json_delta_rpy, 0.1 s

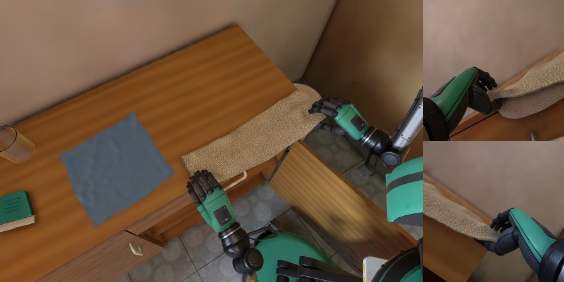R 168 -518 821, 65 -37 -66, 56 -35 75, 34, tips 15 23 124, 21 72 126, 4 72 125, -13 72 122, -28 74 109. L 444 -244 826, 59 -61 -53, -37 38 -85, 34, tips 15 -22 124, 21 -71 126, 4 -71 125, -12 -72 122, -28 -74 110. Camera 372 -41 1518, 11 -42 -90, -97 -24 -1

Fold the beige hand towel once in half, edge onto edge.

{"right": {"position": {"x": -0.4, "y": -0.2, "z": -0.2}, "rotation": {"roll": 0.2, "pitch": 0.1, "yaw": 0.2}, "grip": 0.27, "index": {"index_x": 0.0, "index_y": -1.2, "index_z": -0.5}, "middle": {"middle_x": 0.0, "middle_y": -1.1, "middle_z": 0.0}, "little": {"little_x": 0.0, "little_y": 1.4, "little_z": 0.0}}, "left": {"position": {"x": 0.1, "y": -0.2, "z": -0.9}, "grip": 0.25, "thumb": {"thumb_x": 0.0, "thumb_y": -1.1, "thumb_z": 0.0}, "index": {"index_x": 0.0, "index_y": 1.1, "index_z": 0.0}, "middle": {"middle_x": 0.0, "middle_y": 3.4, "middle_z": -0.5}}}
